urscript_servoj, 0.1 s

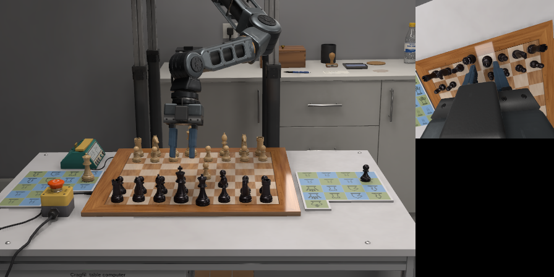R joints -38 62 87 78 -50 -69 -37, 987 -22 138, 36 -5 -93, -10 -100 1, 38. Torso joints 475. Camera 2553 119 625, -96 -5 -28, -4 100 -2
servoj([-0.6643, 1.0805, 1.5216, 1.3551, -0.8690, -1.1999, -0.6459])
rq_move(152)
set_torso([0.475])

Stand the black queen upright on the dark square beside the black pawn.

servoj([-0.6720, 1.0934, 1.4991, 1.2617, -0.8992, -1.1546, -0.5732])
